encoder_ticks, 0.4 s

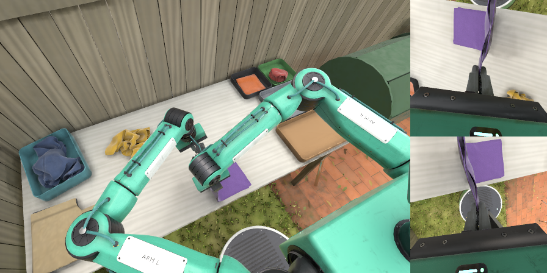R joints 98 -16 -104 88 97 -90 102, 409 184 312, 7 -26 -96, 0 -97 26, 3. L joints 79 48 -83 105 95 -81 -125, 560 187 313, -7 -26 -96, 0 97 -26, 3. Torso joints 803. Base. Camera 181 355 1067, 47 -25 -85, -44 -90 2
3162,1861,869,3049,3154,1025,3207,3,2950,2595,1105,3240,3124,1127,625,3,803,0,0,2048

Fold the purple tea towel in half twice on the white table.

3194,1891,909,3079,3176,1004,3207,2,2997,2580,1109,3246,3151,1089,654,2,804,0,0,2048
